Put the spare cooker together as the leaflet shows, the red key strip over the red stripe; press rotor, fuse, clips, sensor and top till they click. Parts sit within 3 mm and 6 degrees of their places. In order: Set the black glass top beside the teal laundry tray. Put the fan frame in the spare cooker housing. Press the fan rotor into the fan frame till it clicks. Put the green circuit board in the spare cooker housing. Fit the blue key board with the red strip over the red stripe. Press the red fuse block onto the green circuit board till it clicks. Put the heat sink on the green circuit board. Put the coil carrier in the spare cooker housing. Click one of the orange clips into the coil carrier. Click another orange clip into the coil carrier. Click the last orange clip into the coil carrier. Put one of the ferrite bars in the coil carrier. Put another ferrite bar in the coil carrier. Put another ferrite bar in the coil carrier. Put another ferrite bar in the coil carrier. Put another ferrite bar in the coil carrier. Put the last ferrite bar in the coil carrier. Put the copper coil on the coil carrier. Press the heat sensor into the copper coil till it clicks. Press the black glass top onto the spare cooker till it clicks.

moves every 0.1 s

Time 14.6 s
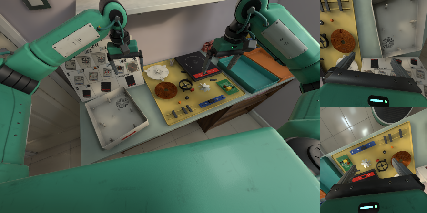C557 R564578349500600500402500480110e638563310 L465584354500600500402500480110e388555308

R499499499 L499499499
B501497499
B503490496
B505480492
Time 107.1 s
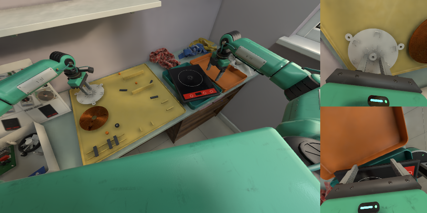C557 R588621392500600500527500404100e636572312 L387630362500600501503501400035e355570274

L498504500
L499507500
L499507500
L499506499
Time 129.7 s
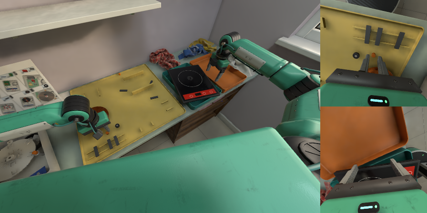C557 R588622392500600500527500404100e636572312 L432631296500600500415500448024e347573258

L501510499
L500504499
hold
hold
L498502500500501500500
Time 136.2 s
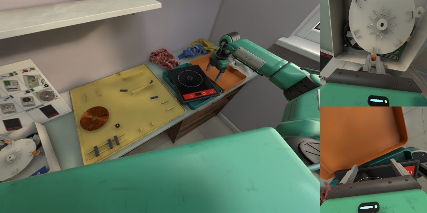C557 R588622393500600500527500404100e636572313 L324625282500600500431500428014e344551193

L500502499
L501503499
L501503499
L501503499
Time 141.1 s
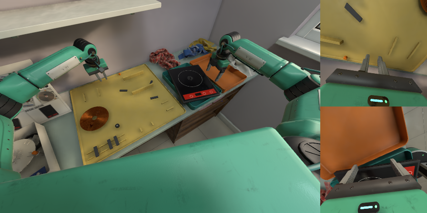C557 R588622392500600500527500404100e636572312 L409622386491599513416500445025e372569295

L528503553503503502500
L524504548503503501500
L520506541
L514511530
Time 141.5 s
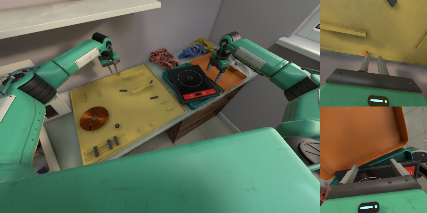C557 R588622392500600500527500404100e636572311 L420625407490598516415500448025e394568310

L509517521
L503518511
L499515503
L498508499
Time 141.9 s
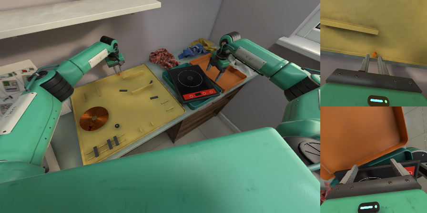C557 R588622392500600500527500404100e636572311 L423632413490598516415500448025e403571314

hold
L498500498
hold
hold
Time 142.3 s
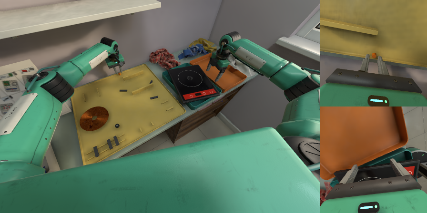C557 R588622392500600500527500404100e636572312 L423633413490598517415500448025e403571314

hold
hold
L498499498
hold
L499499498
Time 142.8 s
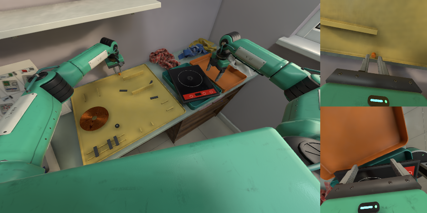C557 R588622392500600500527500404100e636572312 L423633413490598517415500448025e403571314

hold
hold
L499503499500501500500
L499506499
L499508499
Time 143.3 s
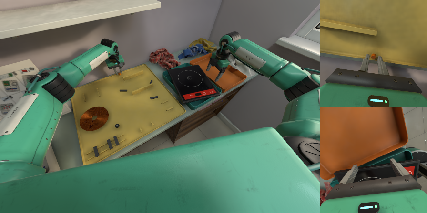C557 R588622392500600500527500404100e636572312 L423635413490598517414500449025e404572314

L499508499
L499507499
L499504499
L499501498
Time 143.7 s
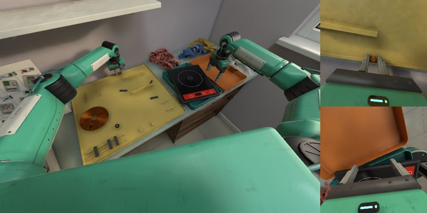C557 R588622392500600500527500404100e636572312 L423638413490598517414500449025e405573314

hold
hold
L499499499500500500475
hold
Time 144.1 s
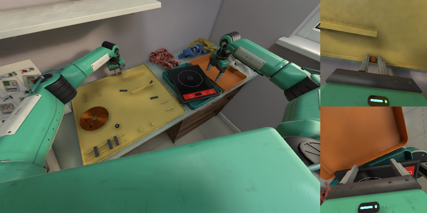C557 R588622392500600500527500404100e636572312 L422638413490598517414500449015e405573314

L500498498
hold
hold
hold
L499492499
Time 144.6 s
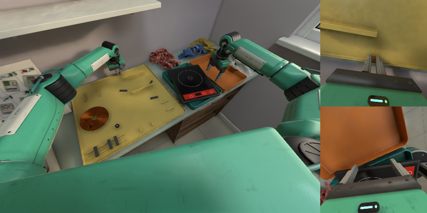C557 R588622392500600500527500404100e636572312 L423638413490598517414500449013e404573314

L499483499
L499474497
L498471494
L492474484
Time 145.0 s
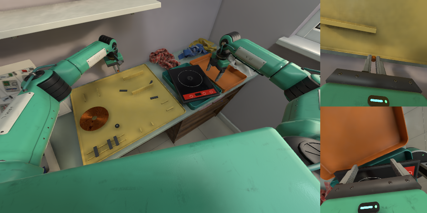C557 R588622392500600500527500404100e636572311 L422630413490598517414500449013e401569313

L485480472
L477487458500498500500
L472492448500495499500
L470497443499494499500
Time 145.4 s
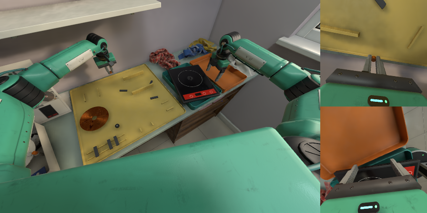C557 R588622392500600500527500404100e636572311 L415622399489598518415500447013e380567302

L469498441499494499500
L470498442499495500500
L470498443499495500500
L470498442499494500500
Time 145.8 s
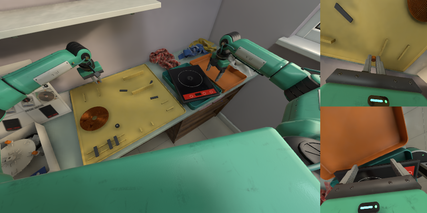C557 R588622392500600500527500404100e636572312 L401621372488598516421500439013e360567282

L470498442499494499500
L469498443499494499500
L469498443499494500500
L470498443499495500500
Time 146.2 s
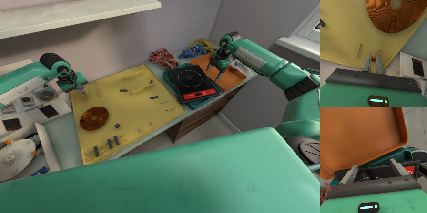C557 R588622392500600500527500404100e636572312 L388620348487598515426500433013e347566259

L471499442499495499500
L470498442499494499500
L470498442499494500500
L471498443499494500500
